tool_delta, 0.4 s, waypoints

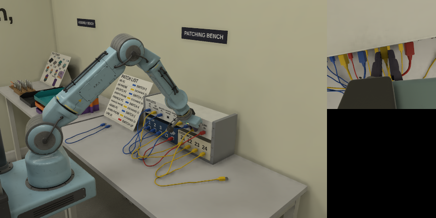R 135 543 1272, 42 83 37, 66 1 -76, 14. Base. Camera 1446, 0 33 94, 100 0 0

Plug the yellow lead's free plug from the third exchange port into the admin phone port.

R501500499499501500515 B500500500
